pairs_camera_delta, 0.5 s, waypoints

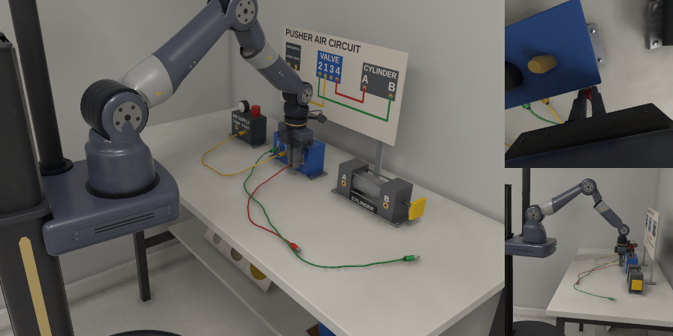R 125 -15 1464, -1 90 44, 59 36 -72, 12. Base. Camera 1460, 1 -90 -44

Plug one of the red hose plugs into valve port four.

position x=+13 y=-5 z=+7 rotation rx=+0.0 ry=+0.1 rz=+0.2 grip=-11 | base forward=+0 left=+0 turn_left=+0.0
